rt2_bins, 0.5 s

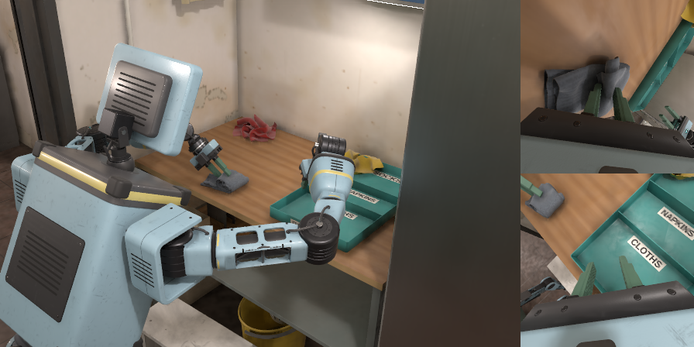R 629 -253 138, 32 47 -83, 82 -57 -1, 43. L 635 119 37, 23 -68 -70, 28 -64 72, 22. Base. Camera -620 -1073 969, 68 56 -47, 63 -77 0

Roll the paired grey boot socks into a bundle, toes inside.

0 128 128 128 128 128 128 155 123 140 141 160 135 128 203 128 128 128
